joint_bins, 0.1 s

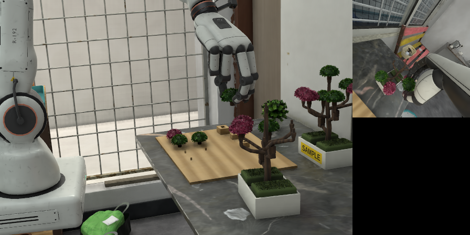R joints -11 0 107 -63 83 67, 565 -29 269, -1 0 -100, 39 -92 0, 46, tips 22 29 176, 34 95 178, 9 96 178, -14 60 80, -31 59 72. Torso joints 430. Base. Camera 289 -1169 544, 11 96 -27, 99 -13 -6

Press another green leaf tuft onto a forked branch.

137 133 121 128 131 126 57 128 128 128 128 128 128 128 128 128 128 128 128 128 128 128 128 128 128 128
